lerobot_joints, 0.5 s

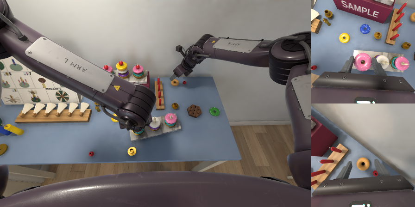R joints 94 22 -125 59 -35 19 -83, 698 -146 71, 31 28 -91, 67 -74 0, 68. L joints 112 11 -119 128 -73 -18 36, 386 69 122, 41 10 -91, 21 -98 -1, 54. Torso joints 756. Base. Head -2 56. Camera 128 -4 634, 55 -2 -83, -4 -100 0
{"right_j1.pos": 94.1, "right_j2.pos": 22.2, "right_j3.pos": -125.5, "right_j4.pos": 58.9, "right_j5.pos": -35.2, "right_j6.pos": 18.7, "right_j7.pos": -82.7, "right_grip.pos": 62, "left_j1.pos": 111.5, "left_j2.pos": 11.2, "left_j3.pos": -119.5, "left_j4.pos": 128.0, "left_j5.pos": -72.6, "left_j6.pos": -18.5, "left_j7.pos": 36.3, "left_grip.pos": 49, "t1.pos": 755.8, "forward.pos": 0.0, "left.pos": 0.0, "turn_left.pos": 0.0, "pan.pos": -2.1, "tilt.pos": 56.1}

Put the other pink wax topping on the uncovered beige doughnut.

{"right_j1.pos": 94.1, "right_j2.pos": 22.2, "right_j3.pos": -125.5, "right_j4.pos": 58.9, "right_j5.pos": -35.2, "right_j6.pos": 18.7, "right_j7.pos": -82.7, "right_grip.pos": 62, "left_j1.pos": 110.6, "left_j2.pos": 11.1, "left_j3.pos": -120.4, "left_j4.pos": 127.5, "left_j5.pos": -72.1, "left_j6.pos": -19.7, "left_j7.pos": 35.9, "left_grip.pos": 47, "t1.pos": 755.7, "forward.pos": 0.0, "left.pos": 0.1, "turn_left.pos": 0.0, "pan.pos": -2.1, "tilt.pos": 56.1}
